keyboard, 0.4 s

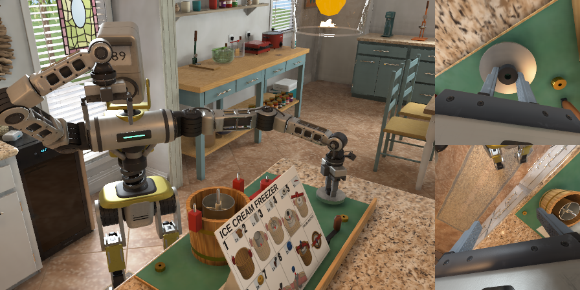R -318 398 1043, 0 100 0, 94 0 33, 110. L 439 769 1268, 0 100 0, 20 0 -98, 35. Base. Camera 824, 0 41 91, 100 0 0

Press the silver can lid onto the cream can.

L> r17 x10
